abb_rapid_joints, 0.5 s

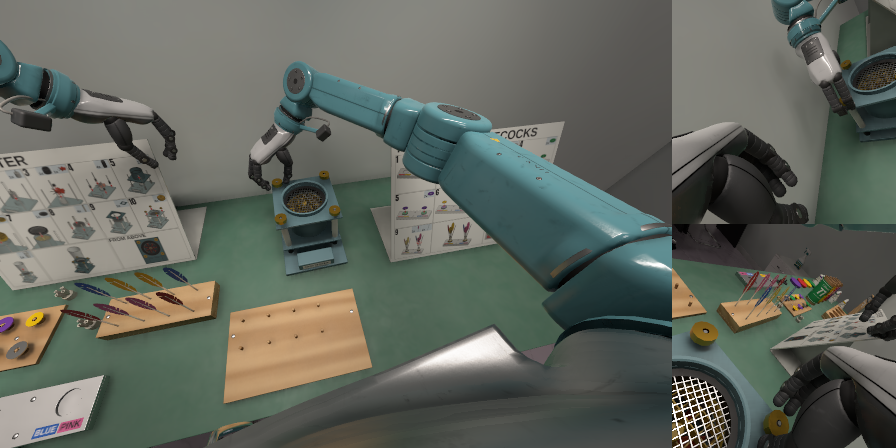R joints 90 10 -77 47 108 -73 -63, 597 -20 156, 0 0 -100, -7 100 0, 31, tips 15 24 124, 21 69 125, 4 70 125. L joints 84 29 -45 68 77 -84 -24, 634 189 253, 0 0 -100, -59 80 0, 19, tips 15 -30 125, 21 -64 126, 4 -64 125. Torso joints 268. Base. Head -19 53. Camera 154 -24 534, 57 -20 -80, -33 -95 0
T_ROB_R: MoveAbsJ [90.5,9.7,-77.1,46.6,108.4,-73.3,-62.8], vmax, fine, tool0;
T_ROB_R: g_MoveTo 31.0;
T_ROB_R: Set_thumb [14.6,23.8,124.3];
T_ROB_R: Set_index [20.8,69.5,125.0];
T_ROB_R: Set_middle [4.0,70.1,125.1];
T_ROB_L: MoveAbsJ [83.5,29.4,-44.8,68.4,76.7,-84.0,-24.4], vmax, fine, tool0;
T_ROB_L: g_MoveTo 19.4;
T_ROB_L: Set_thumb [15.0,-29.8,124.5];
T_ROB_L: Set_index [21.2,-64.3,125.8];
T_ROB_L: Set_middle [3.7,-64.1,125.1];
Set_torso [267.6];
Set_base [0.0,0.0,0.0];
Set_head [-19.0,52.8];

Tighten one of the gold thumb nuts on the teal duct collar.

T_ROB_R: MoveAbsJ [90.5,9.6,-77.1,46.3,108.4,-73.5,-62.9], vmax, fine, tool0;
T_ROB_R: g_MoveTo 19.6;
T_ROB_R: Set_thumb [14.6,28.8,124.3];
T_ROB_R: Set_index [20.7,63.6,125.0];
T_ROB_R: Set_middle [4.0,62.4,125.1];
T_ROB_L: g_MoveTo 19.5;
T_ROB_L: Set_thumb [15.0,-29.9,124.5];
T_ROB_L: Set_index [21.2,-64.7,125.8];
Set_base [0.1,0.1,0.0];
Set_head [-18.8,52.8];
